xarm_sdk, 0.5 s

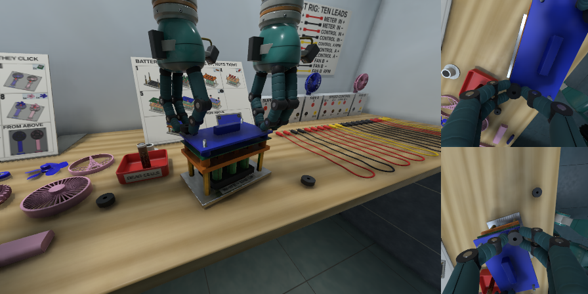R 468 -126 124, 0 1 -100, -97 -23 -1, 16, tips 0 -18 145, 12 15 146, -12 15 145. L 463 24 124, 0 0 -100, -75 -66 0, 16, tips 0 18 145, 12 -14 145, -12 -15 146. Head -6 25. Camera 195 -10 201, 90 -9 -42, -10 -99 0
right.set_servo_cartesian([468.2, -126.5, 124.1, -179.7, 0.3, -77.0])
right.set_gripper_position(105)
right.move_thumb(0.0, -17.7, 145.0)
right.move_index(11.5, 15.2, 145.5)
right.move_middle(-11.5, 14.6, 145.4)
left.set_servo_cartesian([463.1, 24.3, 123.9, 180.0, 0.0, -48.9])
left.set_gripper_position(105)
left.move_thumb(0.0, 17.8, 145.0)
left.move_index(11.5, -14.4, 145.1)
left.move_middle(-11.5, -15.4, 145.7)
head.move(-5.9, 25.0)

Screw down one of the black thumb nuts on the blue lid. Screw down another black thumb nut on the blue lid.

right.set_servo_cartesian([467.3, -127.2, 125.1, -180.2, -0.3, -146.2])
right.set_gripper_position(3)
right.move_thumb(0.0, -6.6, 140.2)
right.move_index(11.5, 9.0, 143.2)
right.move_middle(-11.5, 9.7, 143.1)
left.set_servo_cartesian([463.9, 25.4, 124.9, 179.9, 0.0, -117.8])
left.set_gripper_position(4)
left.move_thumb(0.0, 7.6, 140.3)
left.move_index(11.5, -9.2, 143.2)
left.move_middle(-11.5, -8.6, 143.2)
